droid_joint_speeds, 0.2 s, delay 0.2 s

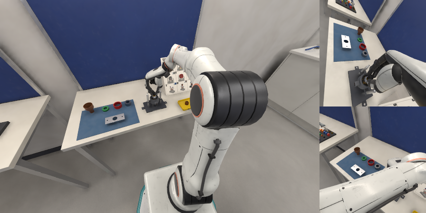R joints 11 6 99 17 74 -98, 599 29 133, 0 0 -100, 60 80 0, 12, tips 21 48 176, 34 80 178, 9 83 178, -14 57 93, -30 55 84. Torso joints 364. Camera 20 136 592, 68 -17 -72, -25 -97 0

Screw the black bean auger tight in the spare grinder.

[-0.15, -0.26, 0.29, -0.17, -0.67, 1.26, 1.00, 0.001, 0.027, -0.011, -0.002, -0.014, -0.008, 0.001, -0.012, -0.008, 0.000, 0.000, -0.018, 0.003, 0.004, -0.016, 0.000]
